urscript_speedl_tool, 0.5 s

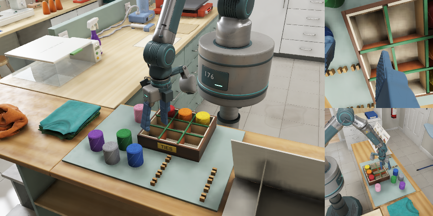R -20 590 850, 1 100 1, 81 -1 58, 64. Base. Camera 703, -2 53 85, 100 4 0

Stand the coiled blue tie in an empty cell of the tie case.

speedl(in_tool([-0.036, -0.175, 0.009, -0.01, 0.01, 0.02]), a=5)
rq_move(73)
set_base([0.000, 0.000, 0.000])
